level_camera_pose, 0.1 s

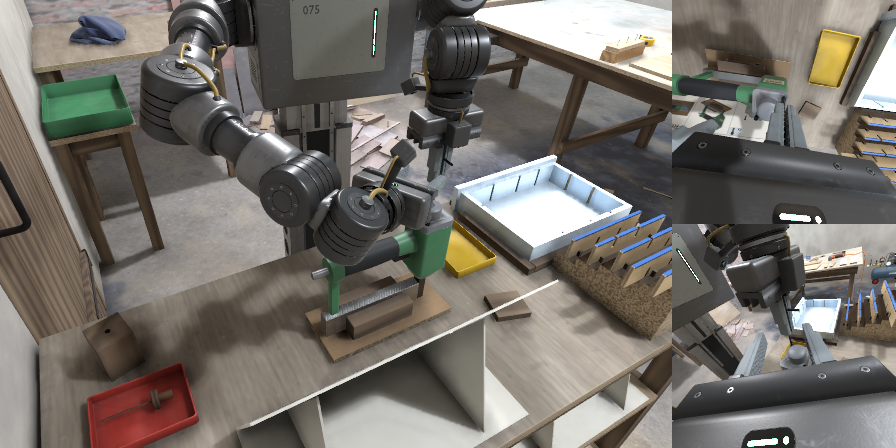R 134 380 607, 55 17 82, 83 0 -56, 51. L 175 416 669, 0 100 0, 92 0 39, 3. Base. Camera 687, 0 61 79, 100 -1 0
R533595402555517582583500444051 L544604417500600500592500539003 B500500500

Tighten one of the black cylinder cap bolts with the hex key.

L544604417500600500599500487000
